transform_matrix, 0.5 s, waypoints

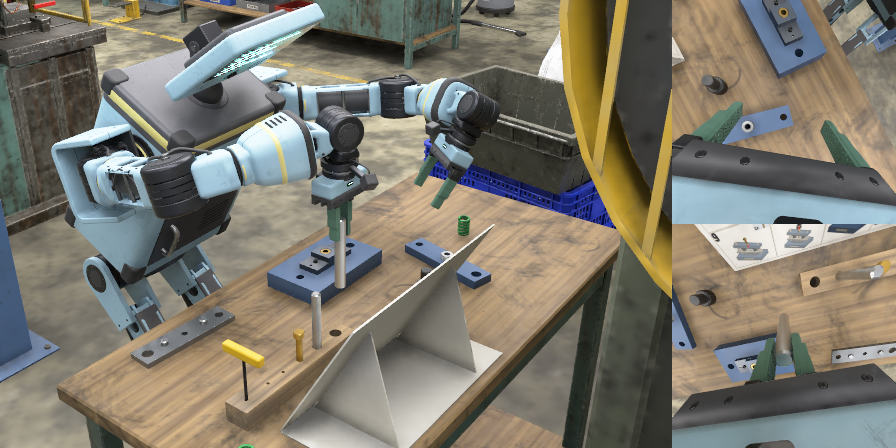R 539 -100 204, 0 0 -100, -6 -100 0, 22. L 546 237 160, -34 -37 -87, -74 68 0, 110. Base. Camera 1330 -1248 940, -51 73 -46, 82 57 -1
right matrix: 0.998 -0.056 0.002 0.539 -0.056 -0.998 -0.001 -0.100 0.002 0.001 -1.000 0.204; gripper: 0.022
left matrix: -0.584 -0.738 -0.340 0.546 -0.639 0.675 -0.369 0.237 0.502 0.001 -0.865 0.160; gripper: 0.110
base: 0.000 0.000 0.000

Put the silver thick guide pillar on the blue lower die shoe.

right matrix: 0.999 -0.055 0.002 0.442 -0.055 -0.999 0.001 0.072 0.002 -0.001 -1.000 0.203; gripper: 0.000
left matrix: -0.584 -0.738 -0.339 0.546 -0.639 0.675 -0.370 0.237 0.502 0.001 -0.865 0.160
